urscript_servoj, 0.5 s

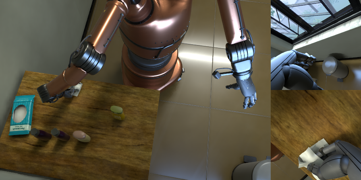R joints 53 73 -55 72 -135 -64 129, 62 -548 36, -52 74 -43, 30 -31 -90, 0, tips 13 36 103, 17 47 105, 4 47 104, -11 43 102. L joints -48 62 -39 79 -4 21 32, 607 -63 292, 0 0 -100, -100 0 0, 81, tips 13 10 103, 18 -89 104, 3 -89 105, -11 -90 102. Torso joints 194. Camera 628 -537 1131, -30 19 -93, 58 81 -2
servoj([0.9275, 1.2826, -0.9637, 1.2527, -2.3552, -1.1253, 2.2478]) # right
rq_move(255) # right
set_thumb([0.013, 0.036, 0.103]) # right
set_index([0.017, 0.047, 0.105]) # right
set_middle([0.004, 0.047, 0.104]) # right
set_ring([-0.011, 0.043, 0.102]) # right
servoj([-0.8419, 1.0894, -0.6730, 1.3837, -0.0634, 0.3620, 0.5519]) # left
rq_move(0) # left
set_thumb([0.013, 0.010, 0.103]) # left
set_index([0.018, -0.089, 0.104]) # left
set_middle([0.003, -0.089, 0.105]) # left
set_ring([-0.011, -0.090, 0.102]) # left
set_torso([0.194])

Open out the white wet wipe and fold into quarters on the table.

servoj([0.9448, 1.2950, -0.9651, 1.2096, -2.3611, -1.1551, 2.2603]) # right
set_thumb([0.015, 0.051, 0.097]) # right
set_index([0.017, 0.038, 0.101]) # right
set_middle([0.004, 0.043, 0.102]) # right
